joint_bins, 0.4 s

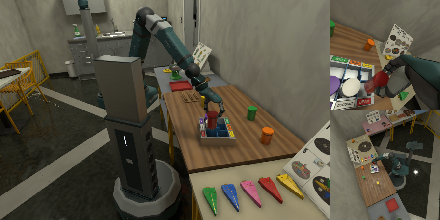R joints 104 16 121 6 0, -47 -503 184, 0 0 -100, -24 -97 0, 46, tips 15 15 124, 22 75 125, 4 76 125. Torso joints 641. Base. Camera -888 -645 691, 78 38 -50, 41 -91 -6

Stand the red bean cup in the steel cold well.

128 143 130 111 128 82 128 128 128 128 128 128 128 128 128 128 128 128 128
